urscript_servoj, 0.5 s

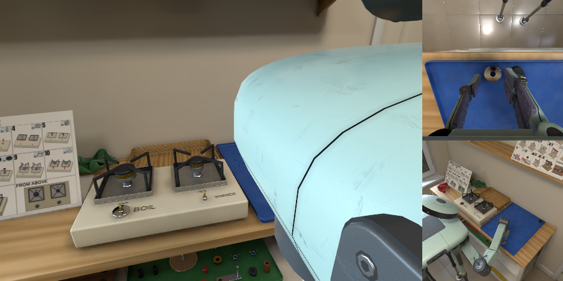R joints 104 102 -68 127 -67 100 -156, 499 -216 54, 0 0 -100, -6 100 0, 47. Torso joints 581. Base. Camera 6 233 443, 91 -13 -39, -15 -99 -4
servoj([1.8227, 1.7740, -1.1851, 2.2178, -1.1680, 1.7447, -2.7274])
rq_move(155)
set_torso([0.581])
set_base([0.000, 0.000, 0.0000])

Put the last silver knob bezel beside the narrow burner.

servoj([1.8233, 1.7571, -1.2109, 2.2341, -1.1979, 1.7291, -2.7232])
